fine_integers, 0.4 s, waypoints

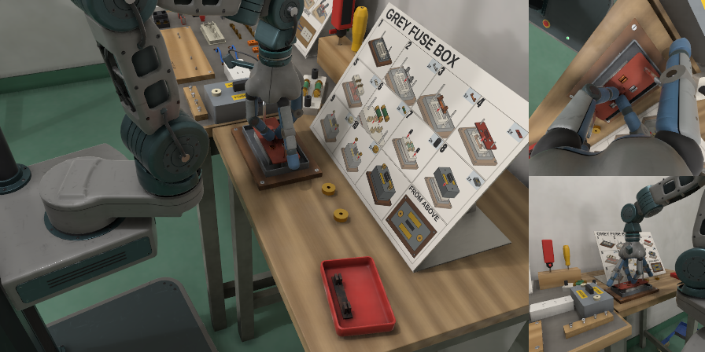R 436 -46 56, 0 0 -100, 98 -18 0, 0, tips 0 -8 157, 109 0 150, 0 10 157, -109 0 150. Base. Camera 29 -737 633, 37 66 -65, 87 -49 0
43560,-4581,5634,-24161,-20072,61,0,0,-819,15736,10912,0,15020,0,982,15713,-10907,0,15023,0,0,0

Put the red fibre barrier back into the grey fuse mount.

43555,-4556,4837,-24159,-20070,68,0,0,-129,15390,10940,0,14998,0,-369,14935,-10938,0,14999,0,-2,-3
